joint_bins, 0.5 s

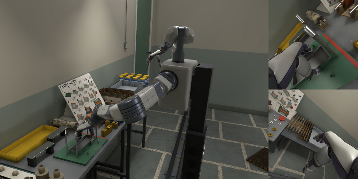R joints 1 70 52 131 87 -112 26, 340 -423 342, 0 0 -100, 100 0 0, 96, tips 15 -12 123, 21 106 124, 4 106 125, -13 107 122, -28 104 102. L joints 33 87 -61 121 39 -42 54, 448 399 34, 0 5 -100, -100 3 0, 54, tips 16 -15 124, 21 -85 125, 4 -84 125, -12 -82 122, -28 -79 109. Torso joints 729. Base. Camera -233 1317 701, 37 -88 -30, -91 -40 4

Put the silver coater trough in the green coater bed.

128 128 128 128 128 128 128 255 128 128 128 128 128 128 128 128 128 128 128 128 128 128 128 128 128 128 128 128 128 128 217 127 165 134 128 104 129 128 111 129 128 117 128 128 116 126 128 128 128 128
